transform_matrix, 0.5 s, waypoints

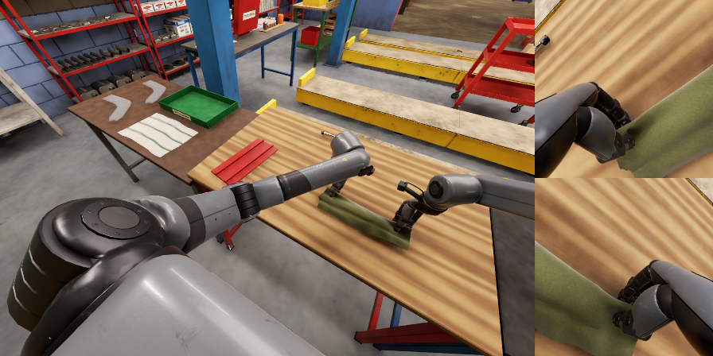R 595 -171 27, -45 4 -89, 89 -8 -45, 7, tips 17 35 122, 24 58 125, 6 59 124, -14 59 122. L 616 56 28, -45 3 -89, -89 8 45, 7, tips 17 -35 122, 24 -58 125, 6 -59 123, -13 -40 62. Base. Camera 116 40 621, 55 34 -76, 52 -85 0
right matrix: 0.086 0.888 -0.451 0.595 0.996 -0.076 0.042 -0.171 0.003 -0.453 -0.892 0.027; gripper: 0.007; thumb: 0.017 0.035 0.122; index: 0.024 0.058 0.125; middle: 0.006 0.059 0.124; ring: -0.014 0.059 0.122
left matrix: -0.087 -0.888 -0.452 0.616 -0.996 0.080 0.034 0.056 0.006 0.453 -0.891 0.028; gripper: 0.007; thumb: 0.017 -0.035 0.122; index: 0.024 -0.058 0.125; middle: 0.006 -0.059 0.123; ring: -0.013 -0.040 0.062
base: 0.000 0.000 0.000

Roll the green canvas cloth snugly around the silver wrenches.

right matrix: 0.086 0.958 -0.274 0.595 0.996 -0.082 0.025 -0.171 0.002 -0.275 -0.961 0.052; gripper: 0.030; thumb: 0.017 0.023 0.123; index: 0.026 0.070 0.124; middle: 0.006 0.070 0.124; ring: -0.015 0.069 0.121
left matrix: -0.087 -0.956 -0.280 0.614 -0.996 0.084 0.023 0.054 0.001 0.281 -0.960 0.054; gripper: 0.030; thumb: 0.017 -0.023 0.123; index: 0.026 -0.070 0.124; middle: 0.006 -0.070 0.124; ring: -0.013 -0.040 0.067
